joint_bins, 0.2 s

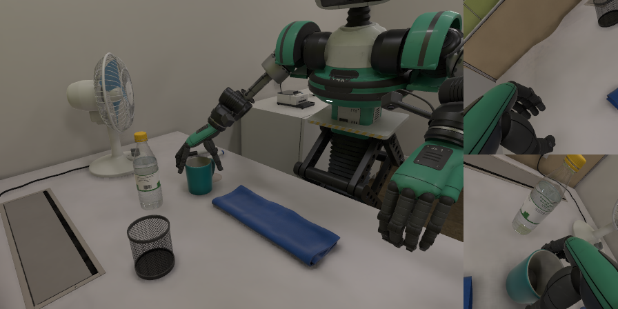R joints 41 36 -41 112 11 -104 77, 523 -207 76, 1 1 -100, 77 -64 0, 96, tips 15 -12 123, 21 106 124, 4 106 125, -12 107 121, -28 104 102. L joints 48 74 -37 111 63 -64 28, 534 330 160, 0 0 -100, -100 9 0, 42, tips 15 -18 124, 21 -75 125, 4 -75 125, -13 -75 122, -27 -78 109. Torso joints 215. Camera 957 419 441, -61 -68 -39, -73 68 -3

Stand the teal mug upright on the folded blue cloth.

128 128 128 128 128 128 128 236 128 139 129 128 128 128 128 121 128 128 121 128 128 124 130 128 128 128 128 128 128 128 112 128 128 128 128 128 128 128 128 128 128 128 128 128 128 128 128
